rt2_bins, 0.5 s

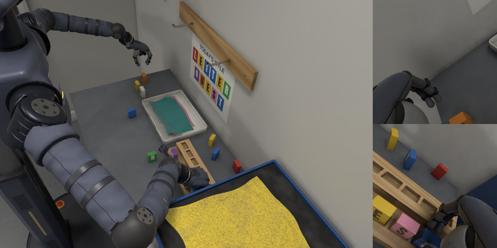R 479 -276 62, 1 0 -100, 100 3 1, 26, tips 15 27 124, 23 67 125, 7 68 125, -10 41 61, -22 41 55. L 522 475 121, 0 0 -100, -100 -5 0, 32, tips 15 -23 124, 24 -71 125, 6 -71 126, -10 -40 66, -21 -39 59. Base. Camera 179 -794 1011, 30 63 -72, 92 -40 4

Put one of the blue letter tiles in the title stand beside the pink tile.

0 128 128 147 128 128 128 185 128 128 128 128 129 128 127 128 128 128 128 130 128 127 130 128 128 128 128 128 128 171 128 128 128 128 128 128 128 128 128 128 128 128 128 128 128 128 128 128
